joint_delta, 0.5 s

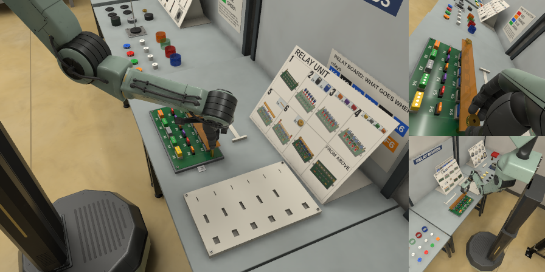R joints 43 28 56 36 -94 -104, 533 -267 90, 0 0 -100, 48 88 0, 19, tips 19 36 148, 30 75 150, 8 75 150, -14 48 79. Torso joints 813. Base. Camera 227 -876 784, 30 64 -71, 91 -42 -1

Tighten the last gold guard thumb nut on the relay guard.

R505347733476682888483t502516496i499494498m500492497r500500493 B500500500
